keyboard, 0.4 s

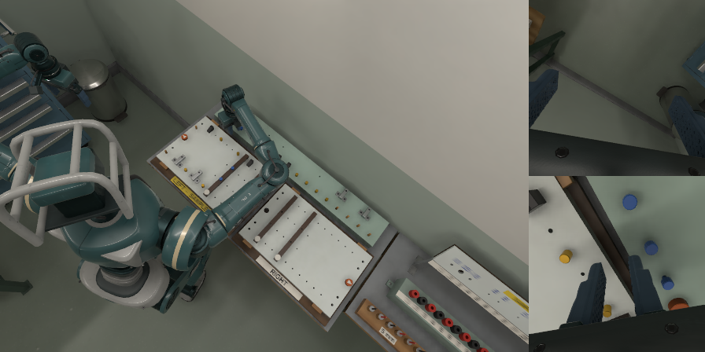R -33 1005 635, 1 100 0, 83 -1 55, 24. L -581 853 636, 0 100 0, -94 0 34, 110. Base. Camera 1047, 8 91 40, 100 -9 0

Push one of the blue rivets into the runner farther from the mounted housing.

R> a33 f1 w66 q12
